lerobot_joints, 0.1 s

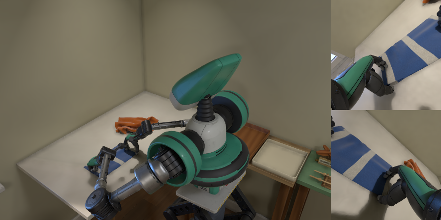R joints 45 31 -60 100 17 -74 59, 527 -78 16, 1 0 -100, 100 -1 1, 57, tips 15 11 124, 24 83 125, 6 83 125, -10 40 66, -21 39 59. L joints 48 46 -63 103 27 -63 55, 533 156 16, 1 0 -100, -100 4 -1, 57, tips 15 -11 124, 24 -83 125, 6 -83 125, -10 -40 66, -22 -39 60. Torso joints 275. Base. Camera -424 848 1072, 52 -68 -51, -79 -61 0
{"right_j1.pos": 45.1, "right_j2.pos": 31.2, "right_j3.pos": -60.5, "right_j4.pos": 99.9, "right_j5.pos": 17.2, "right_j6.pos": -73.9, "right_j7.pos": 59.5, "right_grip.pos": 60, "right_thumb_x.pos": 15.1, "right_thumb_y.pos": 10.5, "right_thumb_z.pos": 124.2, "right_index_x.pos": 23.9, "right_index_y.pos": 83.0, "right_index_z.pos": 125.5, "right_middle_x.pos": 6.0, "right_middle_y.pos": 82.9, "right_middle_z.pos": 124.8, "right_ring_x.pos": -9.5, "right_ring_y.pos": 39.9, "right_ring_z.pos": 65.9, "right_little_x.pos": -20.8, "right_little_y.pos": 39.0, "right_little_z.pos": 59.3, "left_j1.pos": 48.0, "left_j2.pos": 45.5, "left_j3.pos": -63.0, "left_j4.pos": 102.6, "left_j5.pos": 27.3, "left_j6.pos": -63.3, "left_j7.pos": 55.5, "left_grip.pos": 60, "left_thumb_x.pos": 15.0, "left_thumb_y.pos": -10.7, "left_thumb_z.pos": 123.9, "left_index_x.pos": 23.5, "left_index_y.pos": -83.5, "left_index_z.pos": 125.3, "left_middle_x.pos": 6.3, "left_middle_y.pos": -82.8, "left_middle_z.pos": 124.6, "left_ring_x.pos": -10.0, "left_ring_y.pos": -40.2, "left_ring_z.pos": 66.2, "left_little_x.pos": -21.6, "left_little_y.pos": -39.0, "left_little_z.pos": 59.8, "t1.pos": 274.9, "forward.pos": 0.0, "left.pos": 0.0, "turn_left.pos": 0.0}

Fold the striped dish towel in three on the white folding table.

{"right_j1.pos": 45.0, "right_j2.pos": 31.0, "right_j3.pos": -60.6, "right_j4.pos": 99.4, "right_j5.pos": 17.3, "right_j6.pos": -73.7, "right_j7.pos": 59.4, "right_grip.pos": 61, "right_thumb_x.pos": 15.3, "right_thumb_y.pos": 10.2, "right_thumb_z.pos": 124.2, "right_index_x.pos": 23.9, "right_index_y.pos": 82.8, "right_index_z.pos": 125.5, "right_middle_x.pos": 6.1, "right_middle_y.pos": 83.4, "right_middle_z.pos": 125.2, "right_ring_x.pos": -9.5, "right_ring_y.pos": 39.9, "right_ring_z.pos": 66.0, "right_little_x.pos": -20.5, "right_little_y.pos": 38.7, "right_little_z.pos": 59.6, "left_j1.pos": 47.9, "left_j2.pos": 45.2, "left_j3.pos": -63.1, "left_j4.pos": 101.9, "left_j5.pos": 27.4, "left_j6.pos": -62.9, "left_j7.pos": 55.3, "left_grip.pos": 60, "left_thumb_x.pos": 15.0, "left_thumb_y.pos": -11.1, "left_thumb_z.pos": 123.9, "left_index_x.pos": 23.5, "left_index_y.pos": -83.3, "left_index_z.pos": 125.3, "left_middle_x.pos": 6.3, "left_middle_y.pos": -83.5, "left_middle_z.pos": 125.3, "left_ring_x.pos": -10.0, "left_ring_y.pos": -40.2, "left_ring_z.pos": 66.2, "left_little_x.pos": -21.4, "left_little_y.pos": -39.0, "left_little_z.pos": 59.9, "t1.pos": 274.6, "forward.pos": -0.2, "left.pos": 0.0, "turn_left.pos": 0.0}
